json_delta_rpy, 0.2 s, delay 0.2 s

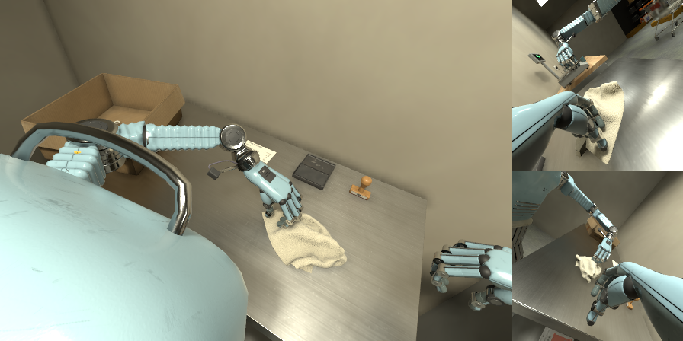R 498 -360 1023, 0 0 -100, 18 98 0, 36, tips 16 63 127, 25 116 128, 7 116 127, -11 117 123, -28 119 106. L 529 30 920, 1 -1 -100, 2 100 -1, 23, tips 16 -69 126, 25 -109 127, 7 -109 127, -11 -108 123, -27 -111 107. Camera 135 -91 1462, 66 33 -68, 51 -85 9

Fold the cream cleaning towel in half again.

{"right": {"grip": 0.33}, "left": {"position": {"x": 0.1, "y": -2.6, "z": 0.9}, "grip": 0.13, "thumb": {"thumb_x": -0.4, "thumb_y": -2.0, "thumb_z": -0.3}, "index": {"index_x": 0.0, "index_y": 3.6, "index_z": 0.0}, "middle": {"middle_x": -0.3, "middle_y": 4.4, "middle_z": 0.0}, "ring": {"ring_x": 0.0, "ring_y": 1.0, "ring_z": 0.0}, "little": {"little_x": 0.0, "little_y": 1.0, "little_z": 0.0}}}
